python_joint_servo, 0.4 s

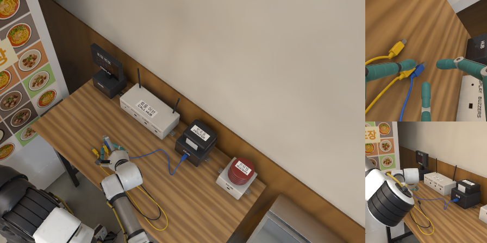R joints 1 68 -39 139 47 -30 58, 427 -98 60, 40 70 -59, 90 -18 41, 37, tips 0 -25 200, 21 13 199, -21 12 199. Torso joints 367. Base. Camera -18 -569 1335, 48 18 -86, 49 -86 10
arm.servo_j([0.014, 1.190, -0.673, 2.431, 0.818, -0.531, 1.020])
arm.gripper.move(0.037)
arm.move_thumb(0.000, -0.025, 0.200)
arm.move_index(0.021, 0.013, 0.199)
arm.move_middle(-0.021, 0.012, 0.199)
torso.move(0.367)
base.move(0.000, 0.000, 0.000)

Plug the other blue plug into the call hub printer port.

arm.servo_j([0.091, 1.093, -0.728, 2.362, 0.839, -0.580, 0.966])
arm.gripper.move(0.015)
arm.move_thumb(0.000, -0.011, 0.200)
arm.move_index(0.011, 0.006, 0.199)
arm.move_middle(-0.011, 0.006, 0.199)
